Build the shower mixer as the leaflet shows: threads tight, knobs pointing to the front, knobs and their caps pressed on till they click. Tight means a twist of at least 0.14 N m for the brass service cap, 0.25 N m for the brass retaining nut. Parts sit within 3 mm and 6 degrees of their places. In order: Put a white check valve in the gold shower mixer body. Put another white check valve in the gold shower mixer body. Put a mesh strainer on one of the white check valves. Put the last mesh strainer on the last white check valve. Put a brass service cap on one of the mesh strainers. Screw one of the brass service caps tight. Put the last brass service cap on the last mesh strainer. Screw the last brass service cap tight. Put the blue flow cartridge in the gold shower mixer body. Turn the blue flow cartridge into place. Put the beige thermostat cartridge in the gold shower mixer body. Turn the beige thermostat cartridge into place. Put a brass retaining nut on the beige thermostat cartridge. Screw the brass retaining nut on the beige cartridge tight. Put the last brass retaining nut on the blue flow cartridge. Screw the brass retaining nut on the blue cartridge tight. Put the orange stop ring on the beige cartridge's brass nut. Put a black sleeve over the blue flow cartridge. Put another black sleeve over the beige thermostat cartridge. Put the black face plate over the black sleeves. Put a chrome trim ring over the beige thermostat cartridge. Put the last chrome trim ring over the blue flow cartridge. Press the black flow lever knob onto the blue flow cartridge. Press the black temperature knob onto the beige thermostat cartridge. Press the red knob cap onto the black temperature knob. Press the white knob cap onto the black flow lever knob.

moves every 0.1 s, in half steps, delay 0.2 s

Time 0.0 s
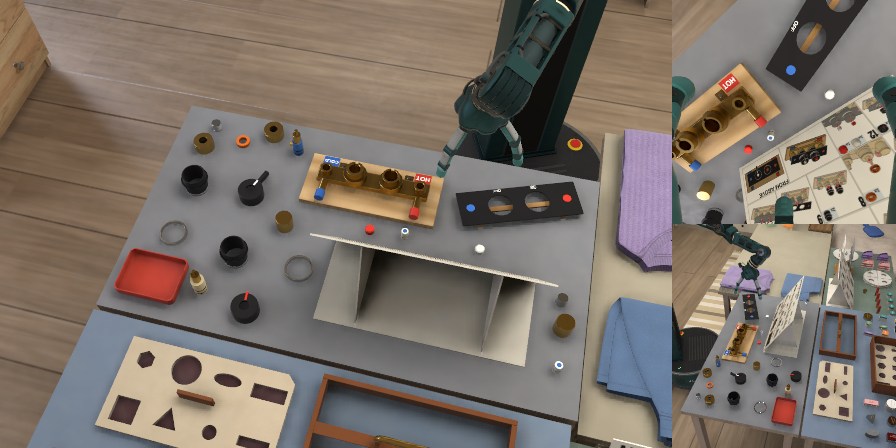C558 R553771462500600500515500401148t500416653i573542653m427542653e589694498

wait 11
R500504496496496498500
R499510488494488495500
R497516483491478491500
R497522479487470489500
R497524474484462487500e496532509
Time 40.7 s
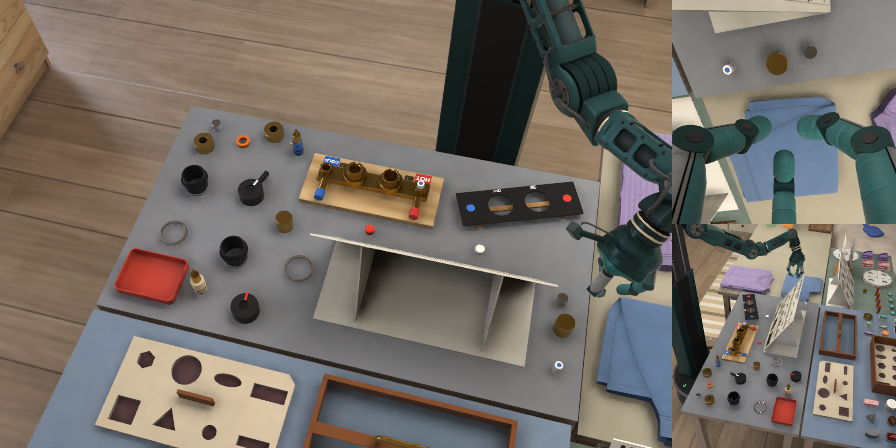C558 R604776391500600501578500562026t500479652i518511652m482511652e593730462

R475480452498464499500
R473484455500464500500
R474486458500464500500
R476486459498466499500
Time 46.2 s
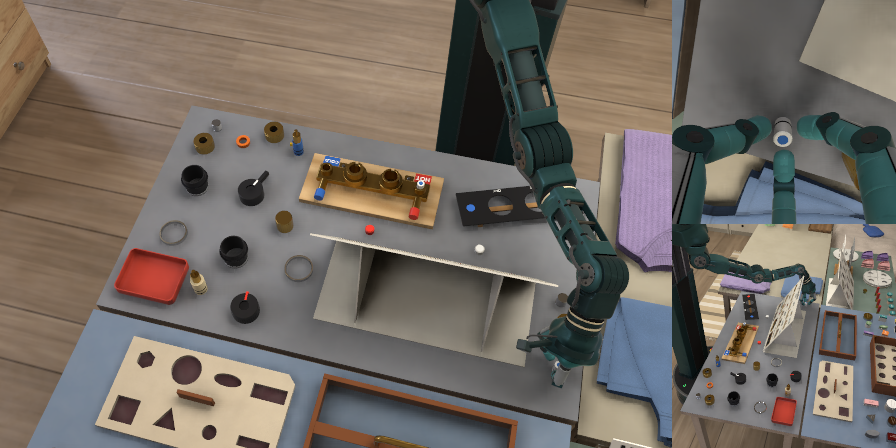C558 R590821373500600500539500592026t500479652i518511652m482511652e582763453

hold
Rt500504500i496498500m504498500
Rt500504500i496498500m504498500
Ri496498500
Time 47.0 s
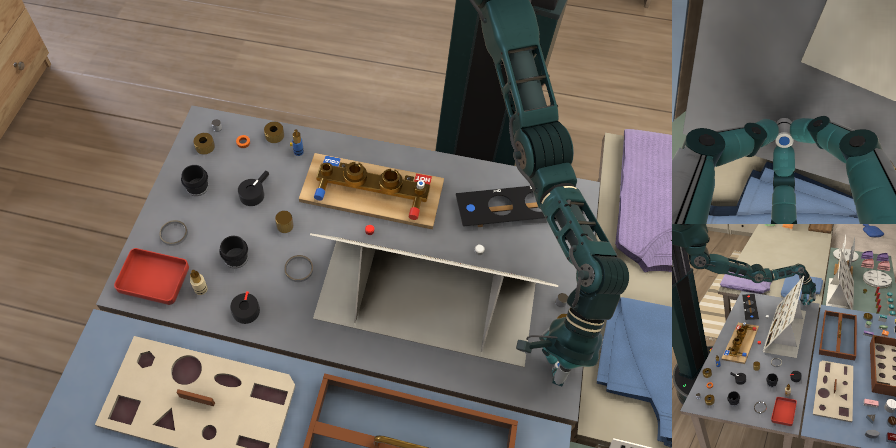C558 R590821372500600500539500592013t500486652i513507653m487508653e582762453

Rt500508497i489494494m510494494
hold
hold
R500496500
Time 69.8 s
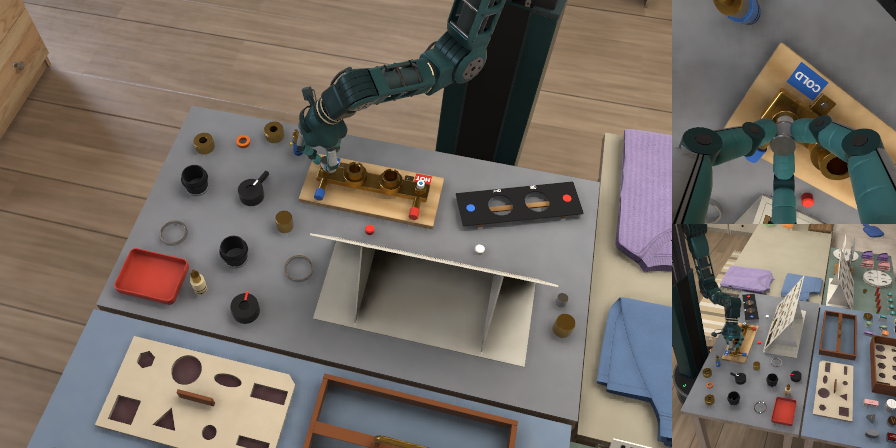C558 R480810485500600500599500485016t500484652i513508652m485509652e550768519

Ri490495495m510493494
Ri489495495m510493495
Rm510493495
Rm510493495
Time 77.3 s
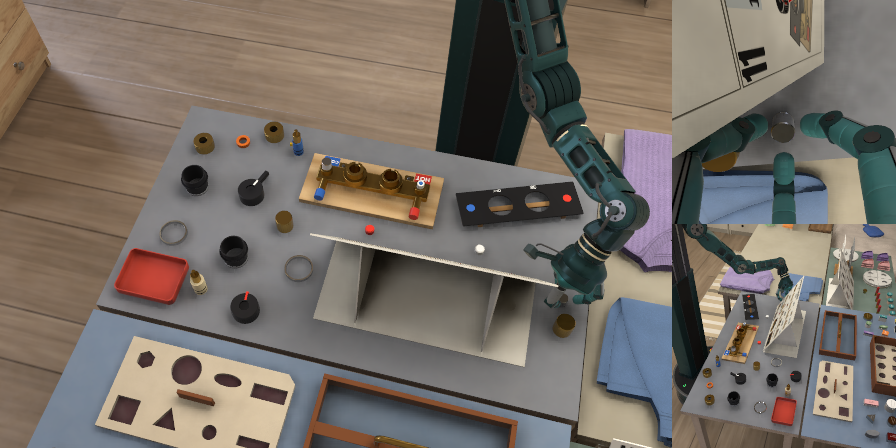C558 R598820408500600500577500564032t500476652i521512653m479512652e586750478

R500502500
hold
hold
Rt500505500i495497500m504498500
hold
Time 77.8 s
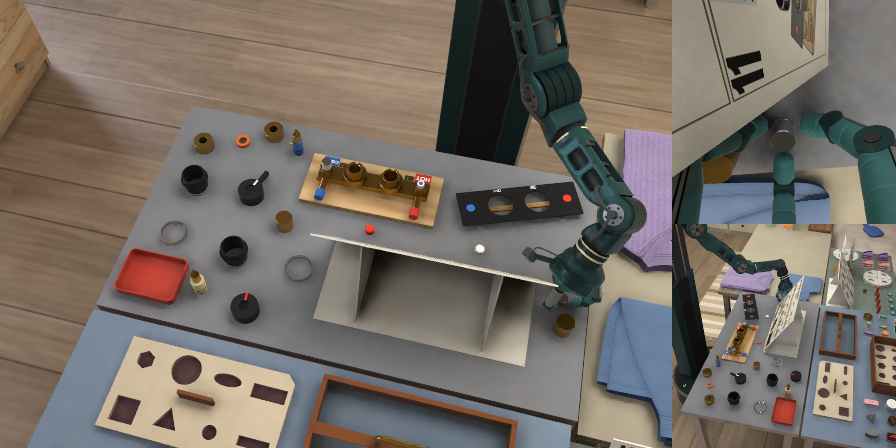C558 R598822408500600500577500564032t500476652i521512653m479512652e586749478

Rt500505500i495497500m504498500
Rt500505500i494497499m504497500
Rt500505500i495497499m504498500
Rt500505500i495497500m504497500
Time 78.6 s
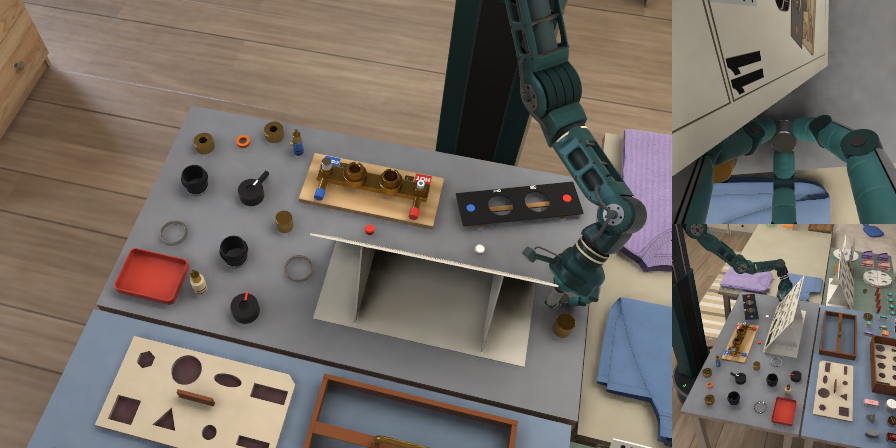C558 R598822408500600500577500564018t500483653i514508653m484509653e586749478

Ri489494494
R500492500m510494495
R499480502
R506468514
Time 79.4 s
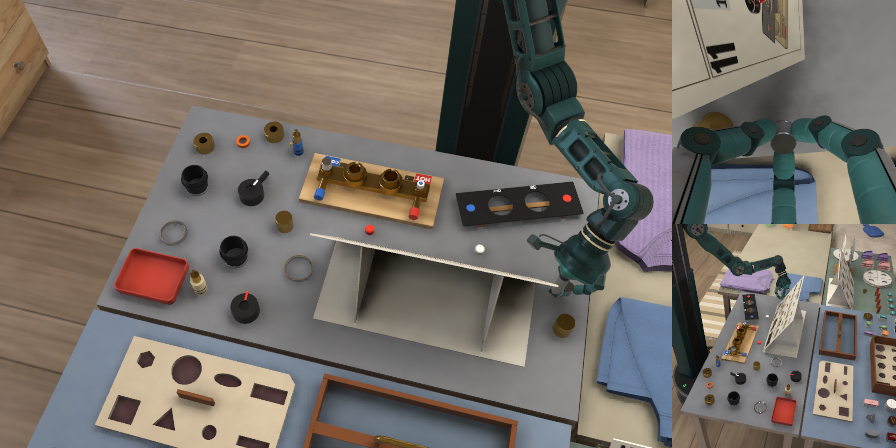C558 R600816413500600500577500564016t500484652i513508652m485509652e586753482

R456474583
R439476581
R434478579
R430482572502502501500
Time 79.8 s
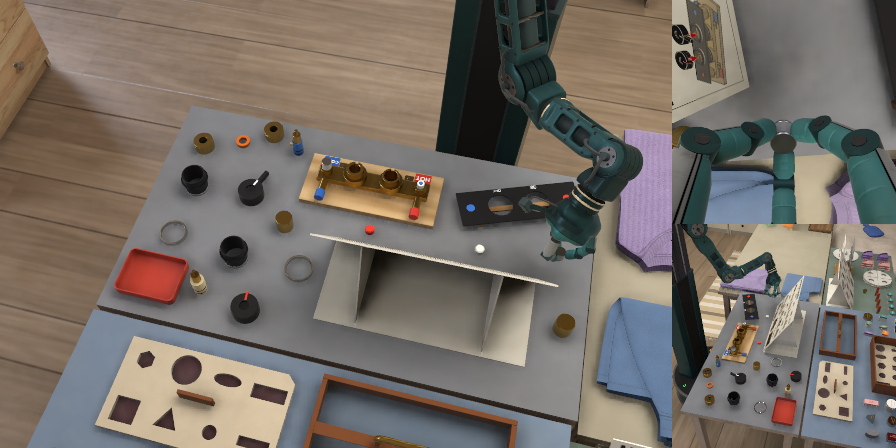C558 R595809429500600499577500564016t500484652i513508652m485509652e581762497

R424486567502506501500
R419488560502510501500
R414490555502514501500
R411494552502516501500
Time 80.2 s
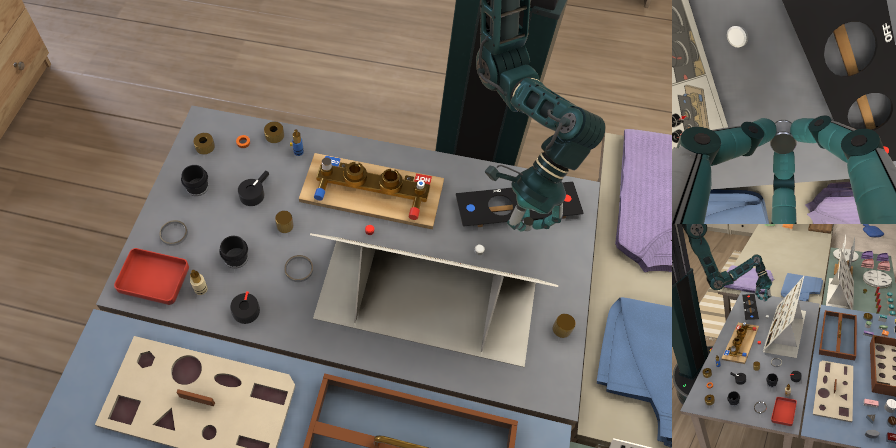C558 R580806444501600499579500562016t500484652i513508652m485509652e572768512

R412496555500514500500
R412496555499514502500
R412494555501514503500
R413494553502516501500
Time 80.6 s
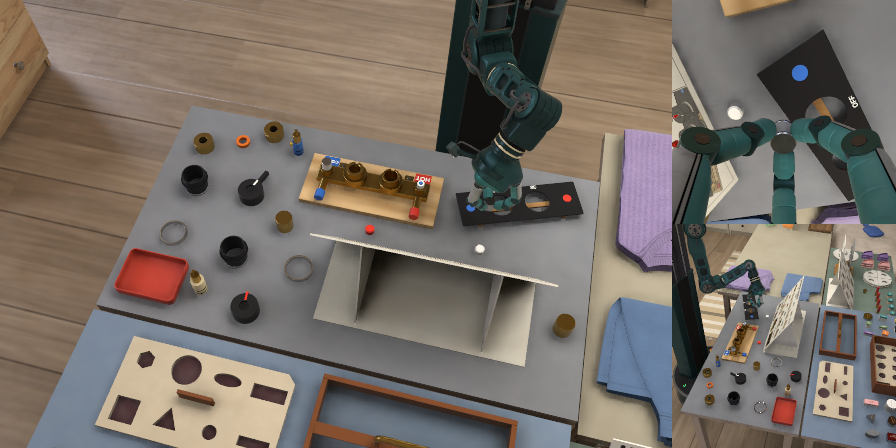C558 R562804455501600499584499554016t500484652i513508652m485509652e566769524

R414494551502514501500
R418500548501514503500
R420506545499512502500
R434512534499508502500
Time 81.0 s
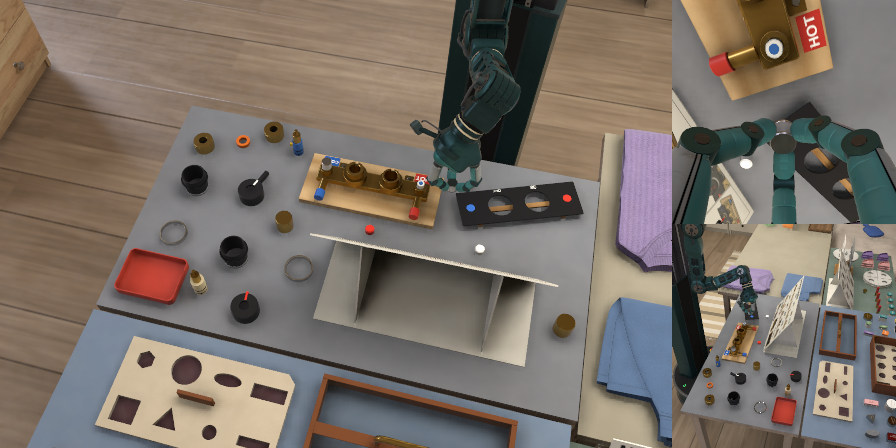C558 R544803466501600500590499544016t500484652i513508652m485509652e565769534

R454516520
R476516508
hold
hold
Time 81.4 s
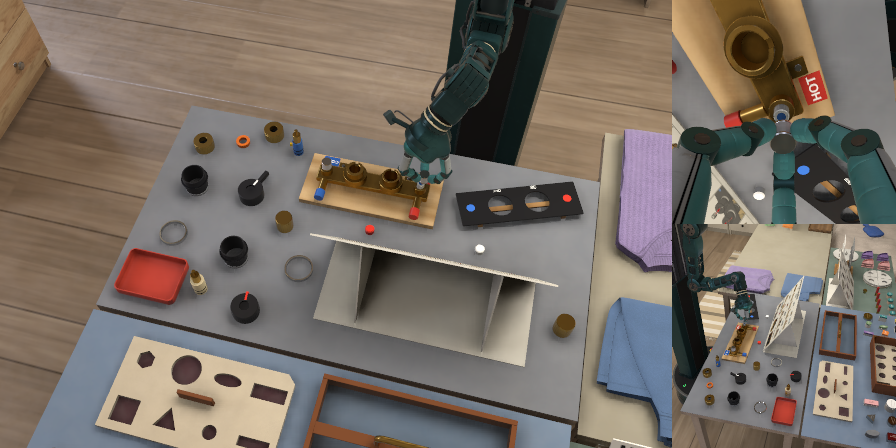C558 R531806472501600499592499540016t500484652i513508652m485509652e568769538

hold
hold
R500502500
R500506500
R499510502
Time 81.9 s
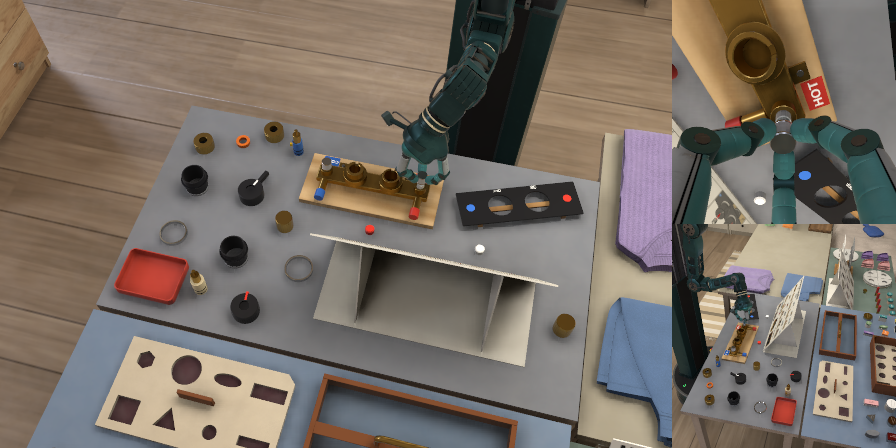C558 R531806472500600500592500540016t500484652i513508652m485509652e568769539

R497510501
R498508499
R498508499
R500508500i490493494m509493495
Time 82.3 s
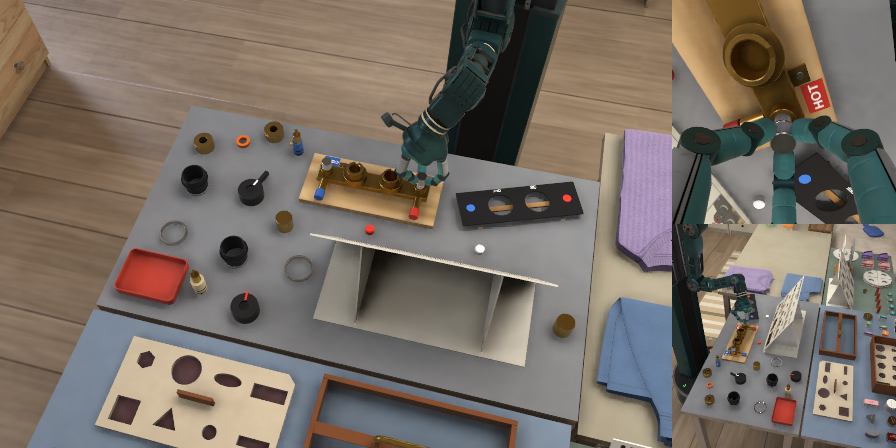C558 R531808472500600500592500540016t500484652i513508652m485509652e568769539

R500508500i490493494m509493495
R501506498i490493494m509493495
R500508500m509493495
R500508500m509493495
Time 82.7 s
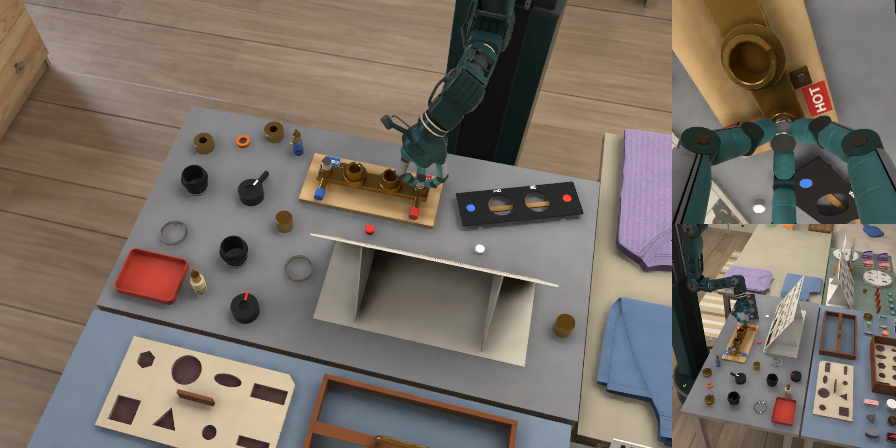C558 R531810472500600500592500540016t500484652i513507652m485509652e568769539

R500508500m509493495
R498506499m509493495
R498504499m509493495
R500500500m509493495
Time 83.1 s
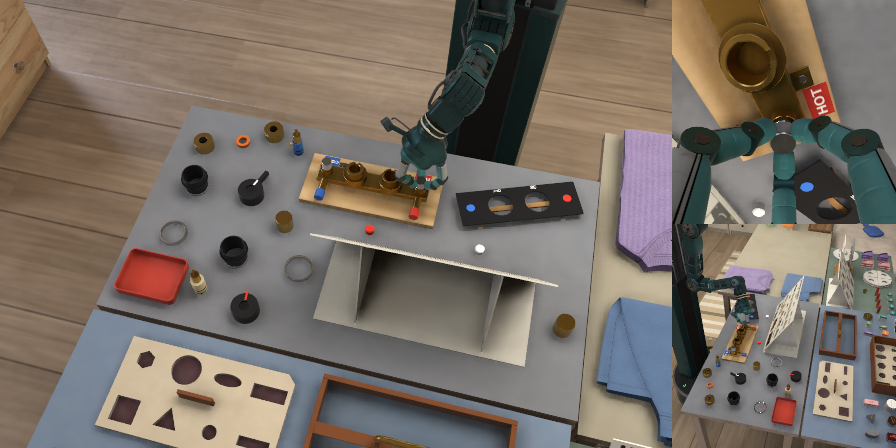C558 R531811472500600500592500540016t500484652i513507652m485509652e569769540

Rm509493495
Ri490494495m509492495
Rm509492495
Rm509492495
Ri490493494m509492495
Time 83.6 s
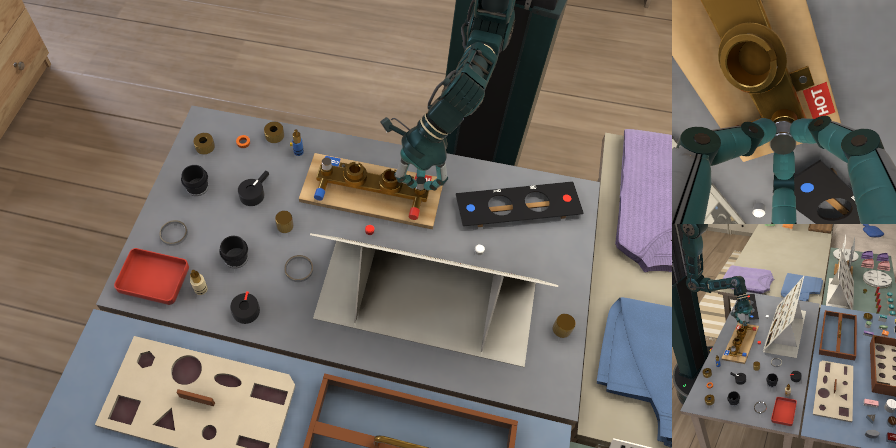C558 R531811472500600500592500540016t500484652i513507652m485509652e569769540

Rt500505498i493495496m507495497
Rt500502499i498499499m502498499
Rt500499500i501500500m499500500
Rt500499500i501501500m499501500
Rt500498500i501501500m498501500
Rt500498500i502501500m498501500
Rt500493500i507504500m495503500
Rt500494500
Rm497502500
hold
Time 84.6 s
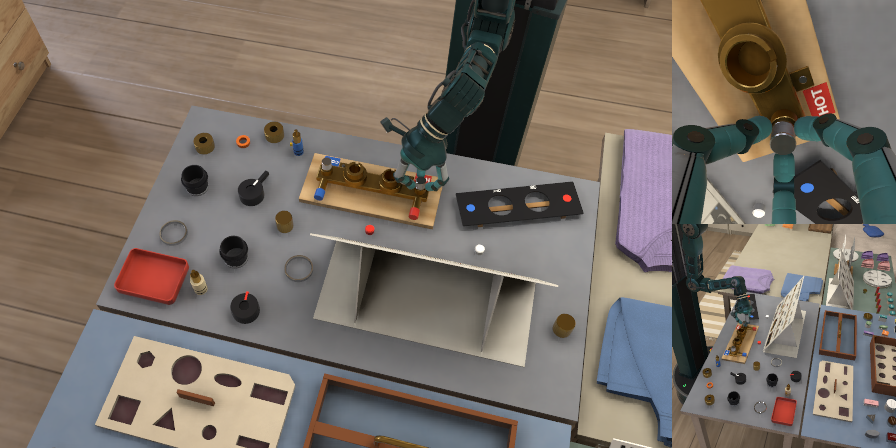C558 R531811472500600500592500540027t500478652i518510652m480511652e569769540

hold
hold
R500486500
R501470498
R511452492500498500500
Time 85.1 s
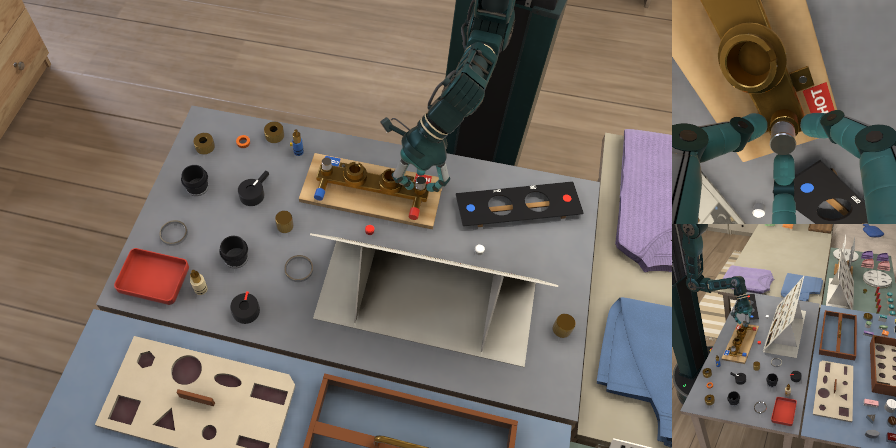C558 R531811472500600500592500540033t500475652i521512652m478513652e569769540

R527442482500496500500t500498500i501501500m499501500
R551450465502494501500
R572466449501490498500t500498500i502501500m498501500
R583476441501488498500
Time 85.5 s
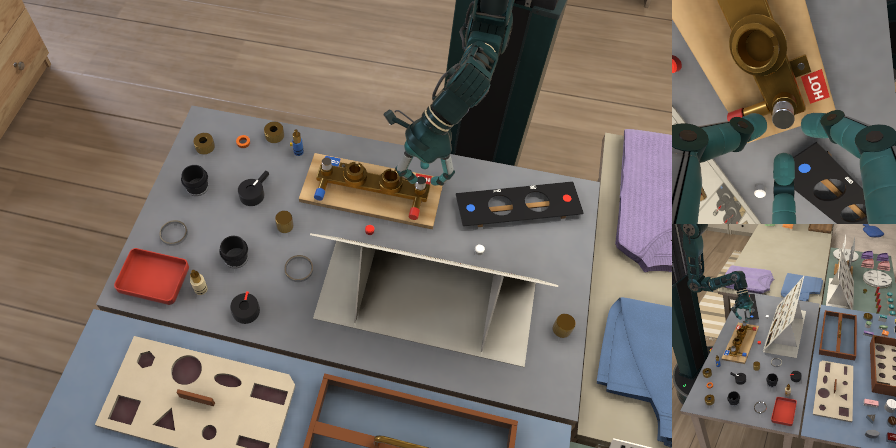C558 R533803470500600499591500541034t500475652i522513652m478513652e567769537

R585478437501488498500t500498500i502501500m498501500
R586480436501490498500
R584480435501490498500t500498500i502501500m498501500
R586480436501488498500
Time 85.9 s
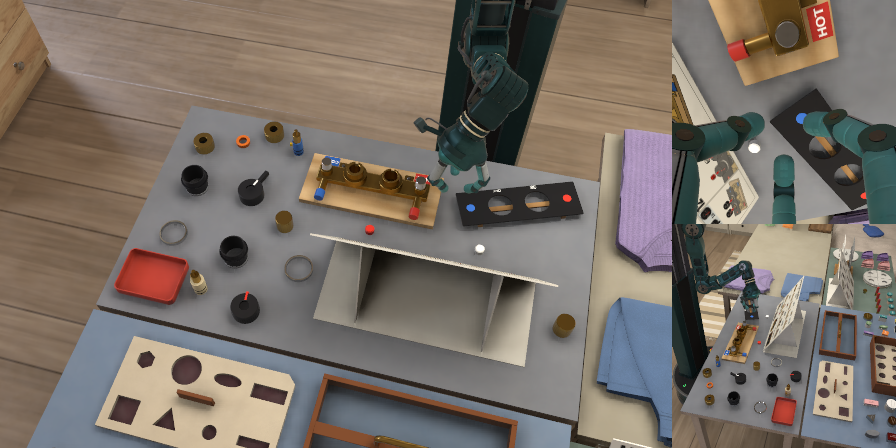C558 R549796459500600500588500548038t500473652i523514652m476514652e565770526

R588478436501488498500t500498500i502501500m498501500
R587478438500488500500
R585478437500490500500
R579480432
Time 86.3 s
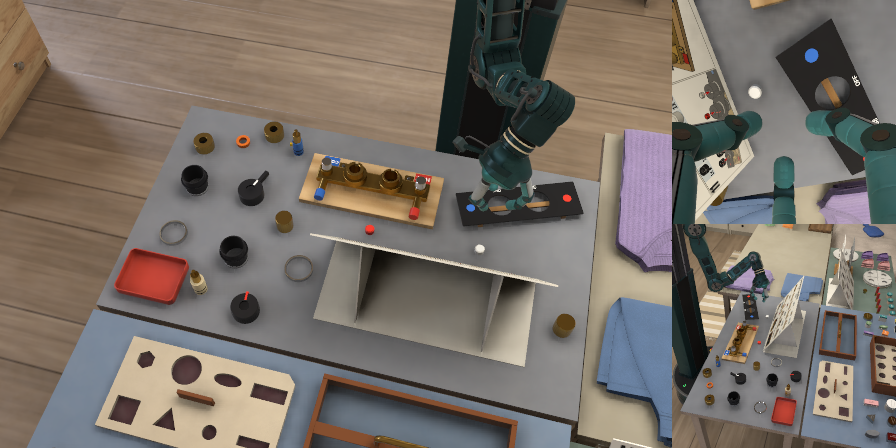C558 R567792446500600501584500555042t500471652i525515652m475515652e569768511

R572480427499500497500
R566478421499508497500
R563476415498514499500
R561474414498518499500
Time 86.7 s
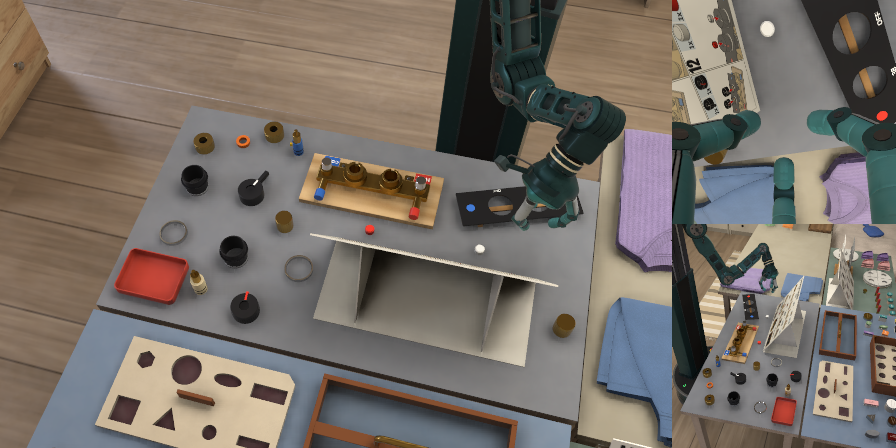C558 R584788432499600501581500558044t500470652i526515652m474515652e578762496

R559472413498518499500
R555472416498518499500
R549474424498516499500
R537482445500512500500
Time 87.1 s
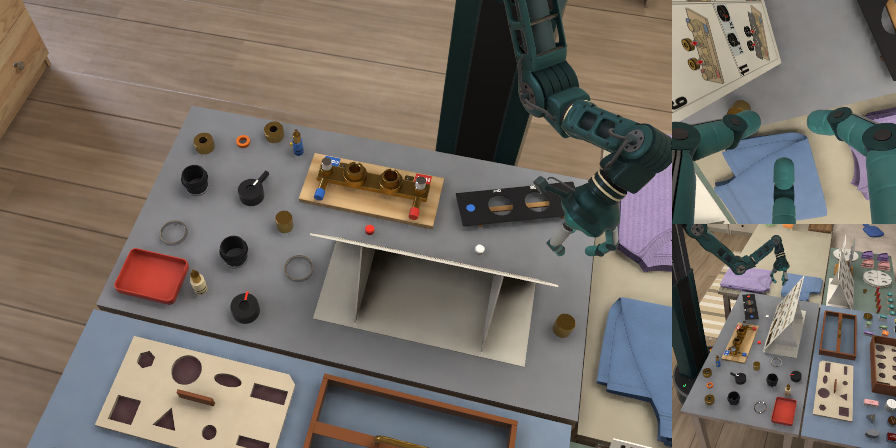C558 R597783414500600501588500548044t500470652i526515652m474515652e587749478

R524488465500508500500
R512496486
hold
R500500500
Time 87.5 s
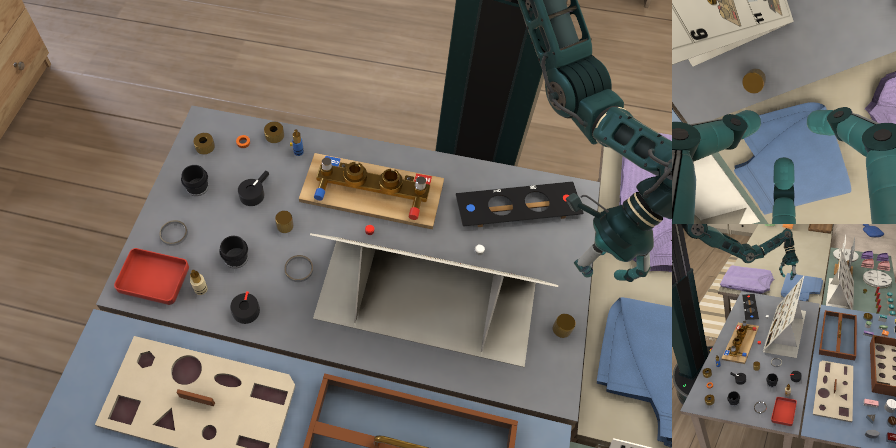C558 R605779402499600501592500540044t500470652i526515652m474515652e594735467

hold
hold
hold
R500506500e499510502
R499520502e499522502
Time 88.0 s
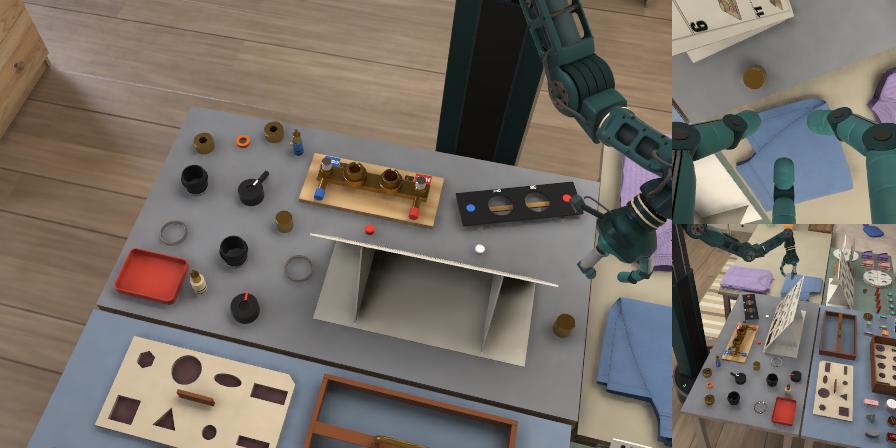C558 R606779401500600501592500540044t500470652i526515652m474515652e594735466

R499534502e499536502
R498546499e499544502
R498556499e499550502
R500554500e499548502
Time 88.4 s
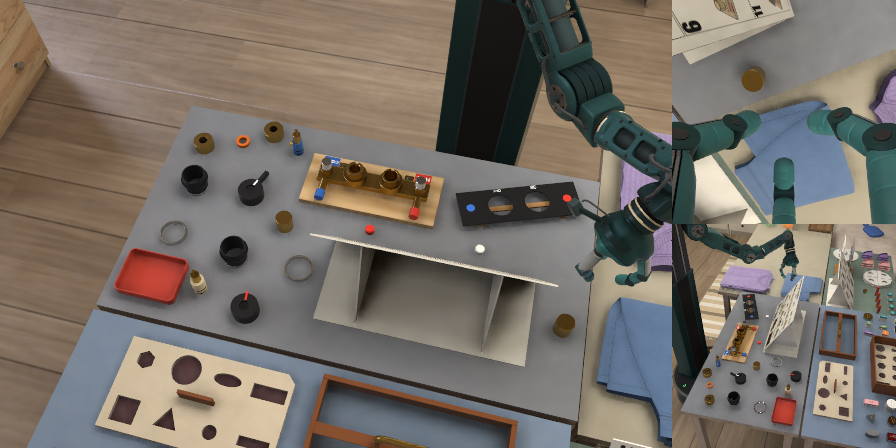C558 R606782402500600501592500540044t500470652i526515652m474515652e594739467

R500548500e499546502
R500544500e500544500
R500544500e500546500
R500544500e500546500
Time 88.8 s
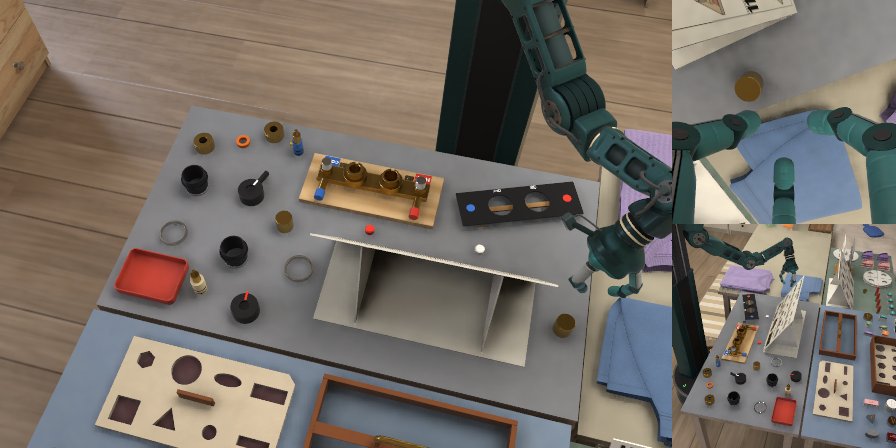C558 R606794401500600501592500540044t500470652i526515652m474515652e594748467

R500544500e500548500
R500546500e499548502
R500548500e499548502
R500544500e500546500
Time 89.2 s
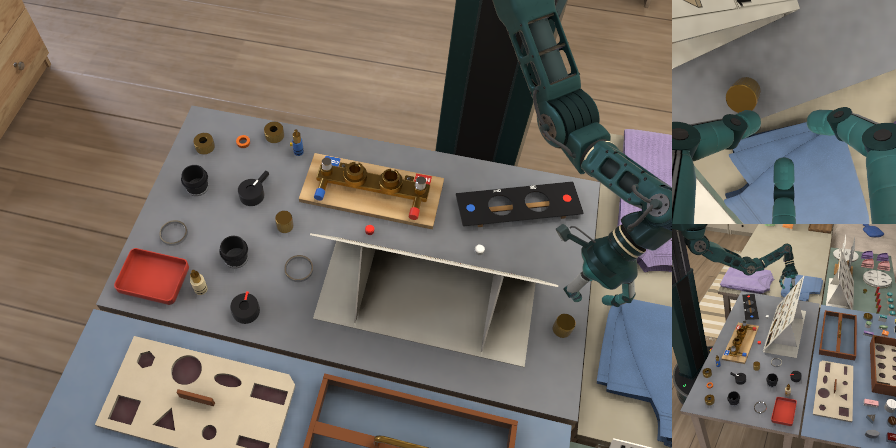C558 R606803401500600501592500540044t500470652i526515652m474515652e594758467

R500532500e501544498
R500516500
hold
hold
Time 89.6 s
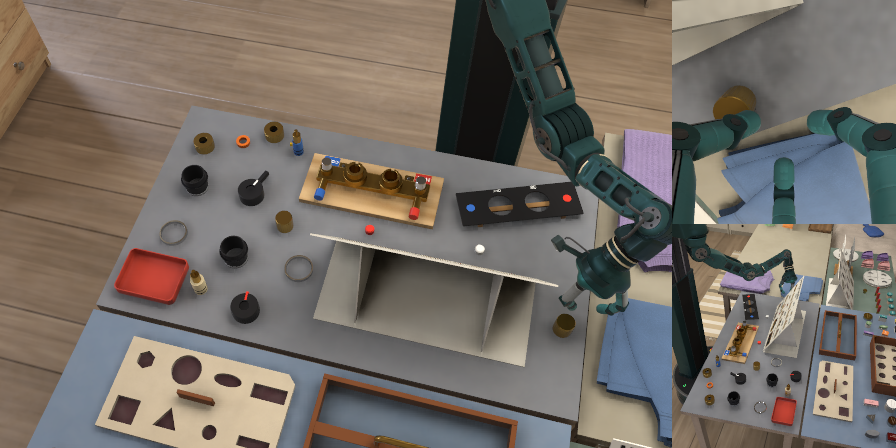C558 R606812401500600501592500540044t500470652i526515652m474515652e594768466

hold
hold
hold
R498502495500504500500
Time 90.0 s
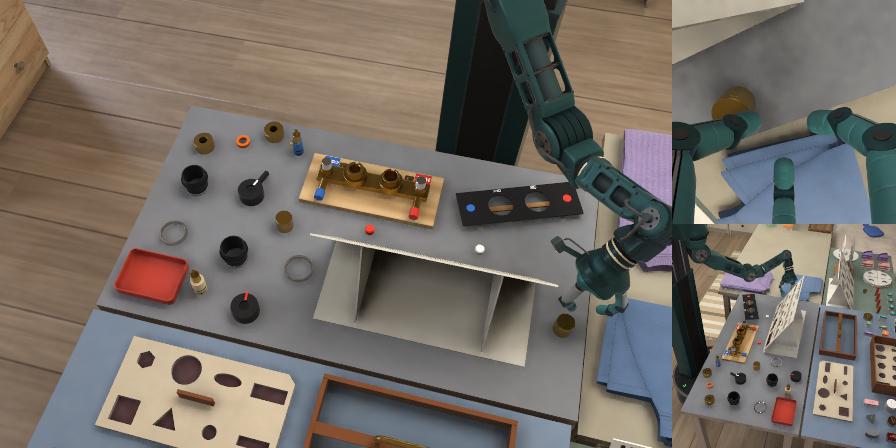C558 R606812401500600501592500540044t500470652i526515652m474515652e594769466

R494502490500508500500
R487502480498516499500
R482506473498524499500
R478506469500528500500
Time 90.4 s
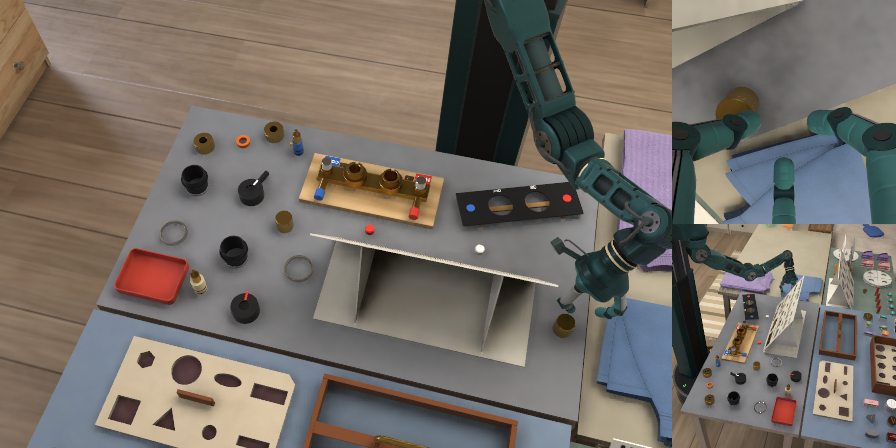C558 R605813400500600501593500536044t500470652i526515652m474515652e594767465

R474506471500528500500
R470506479500522500500
R468510488500514500500
R479520496
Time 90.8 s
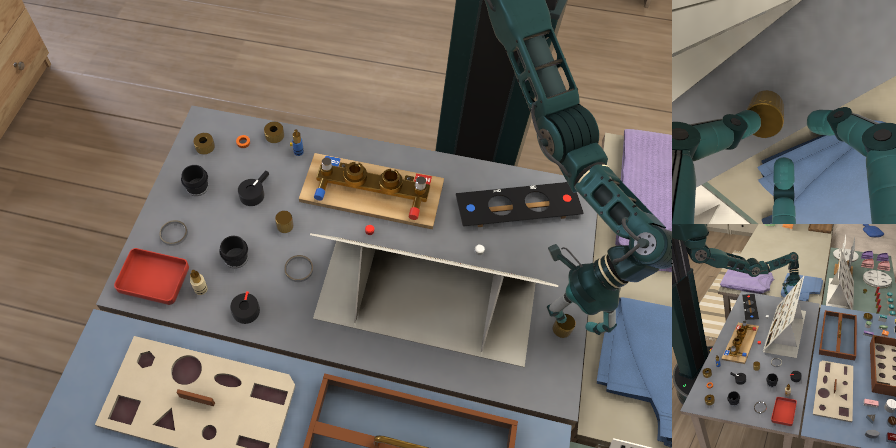C558 R600814394500600500598500518044t500470652i526515652m474515652e593759459

R491530500500502500500
R500528500
R500518500
R502508501498500499500
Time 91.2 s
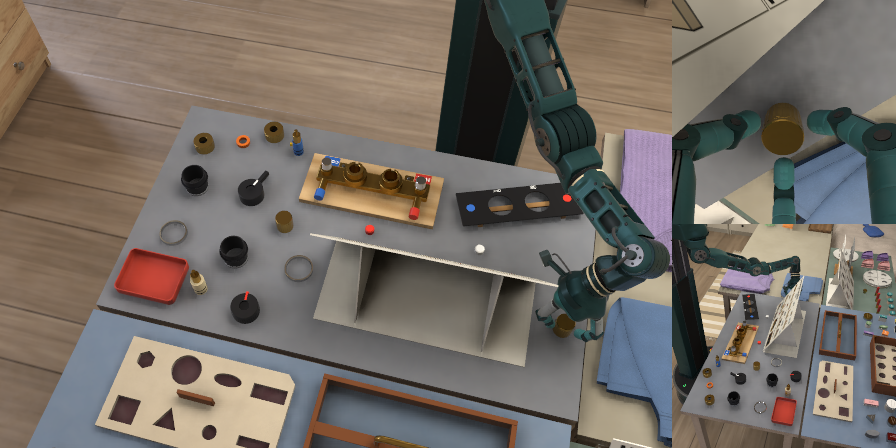C558 R596819393500600501599500513044t500470652i526515652m474515652e591756457

hold
R500500500
hold
hold
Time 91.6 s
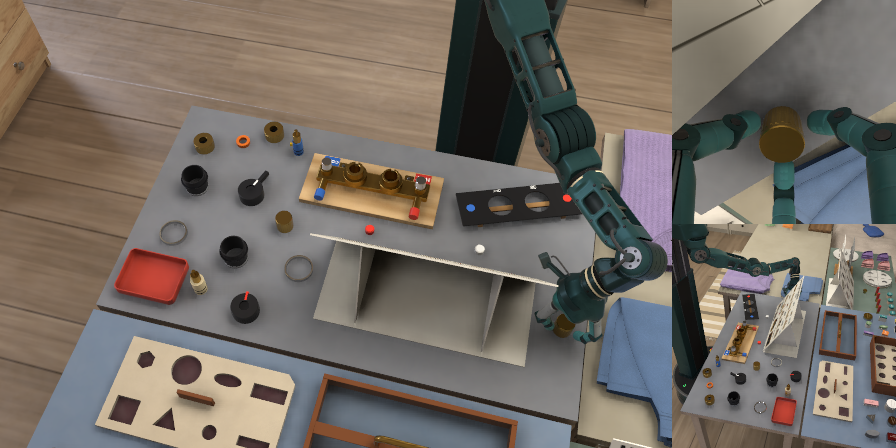C558 R597820393500600500599500513044t500470652i526515652m474515652e591757457

R498500499
Rt500502500i498499500m502499500
R498500499t500504500i496497500m504498500
hold
Rt500504500i496497500m504498500
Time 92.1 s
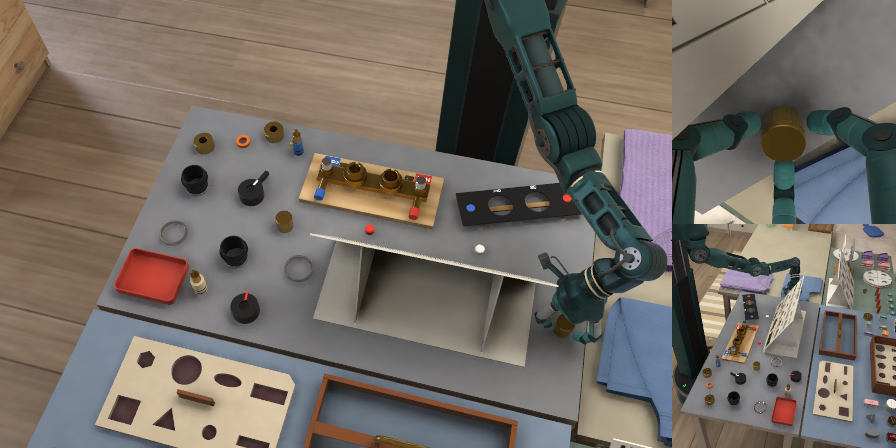C558 R596820393500600500599500513043t500470652i526515652m474515652e591757457

Rt500504500i496497500m504498500
Rt500504500i495497500m504498500
Rt500499500i500500499m502499500
R500500500t500504498i493496497m506496497
Rt500509496i487493493m512493494
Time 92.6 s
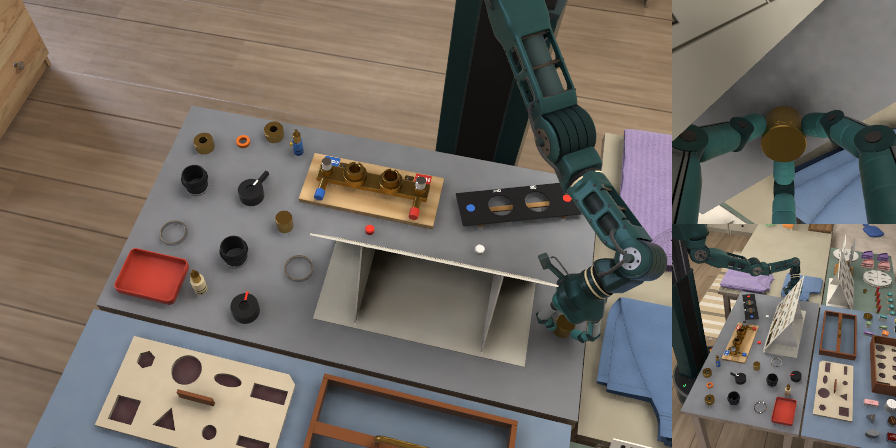C558 R596820393500600500599500513033t500475653i521512653m479512653e591756457

Rt500512496i485491493m514492493
Rt500509497i489493495m510494495
R500498500
R500494500
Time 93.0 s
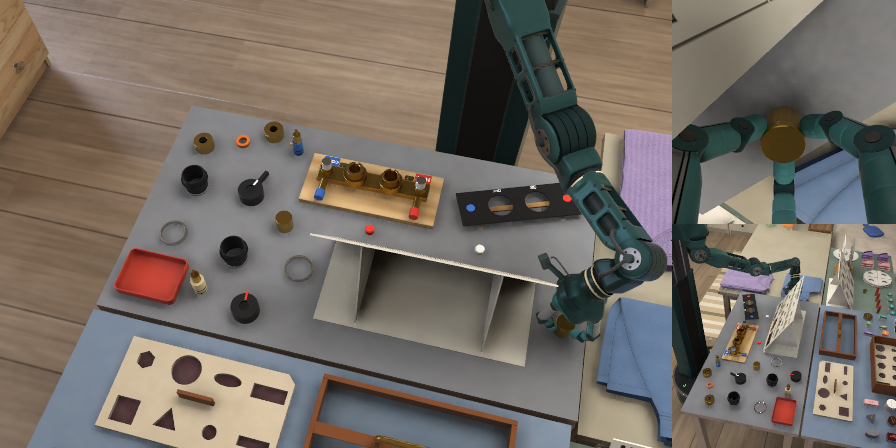C558 R596820393500600500599500513031t500476652i520512652m480512652e591756457

R500488500
R509484504500496500500
R520480510500490500500
R530482517500482500500
